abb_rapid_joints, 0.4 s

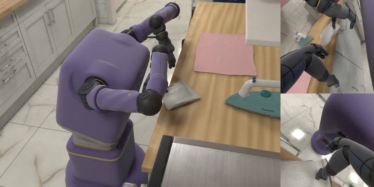R joints 124 25 -79 122 123 -94 -77, 389 -89 904, 42 -2 -91, -90 3 -42, 74, tips 17 -4 106, 26 86 106, 7 86 106. L joints 131 49 -73 144 95 -79 52, 392 119 946, 7 8 -99, -69 73 1, 75, tips 17 5 106, 26 -86 107, 7 -86 107. Torso joints 129. Camera 656 -1144 1730, -25 76 -61, 96 27 -6
T_ROB_R: MoveAbsJ [124.4,24.5,-79.4,122.0,123.3,-94.0,-76.7], vmax, fine, tool0;
T_ROB_R: g_MoveTo 74.4;
T_ROB_R: Set_thumb [16.9,-3.8,105.7];
T_ROB_R: Set_index [26.3,86.2,106.5];
T_ROB_R: Set_middle [7.2,86.2,106.5];
T_ROB_L: MoveAbsJ [131.4,48.6,-72.6,143.6,94.7,-79.2,52.2], vmax, fine, tool0;
T_ROB_L: g_MoveTo 75.1;
T_ROB_L: Set_thumb [16.5,5.1,105.7];
T_ROB_L: Set_index [26.3,-85.5,106.6];
T_ROB_L: Set_middle [7.2,-85.5,106.6];
Set_torso [129.0];

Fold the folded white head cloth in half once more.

T_ROB_R: MoveAbsJ [125.0,24.4,-79.7,123.5,120.4,-93.3,-75.7], vmax, fine, tool0;
T_ROB_R: g_MoveTo 70.1;
T_ROB_R: Set_thumb [16.8,0.7,106.4];
T_ROB_R: Set_index [26.3,83.2,106.5];
T_ROB_R: Set_middle [7.2,84.2,106.5];
T_ROB_L: g_MoveTo 74.9;
T_ROB_L: Set_thumb [16.5,5.5,105.6];
T_ROB_L: Set_index [26.3,-85.0,106.4];
T_ROB_L: Set_middle [7.2,-84.7,106.7];
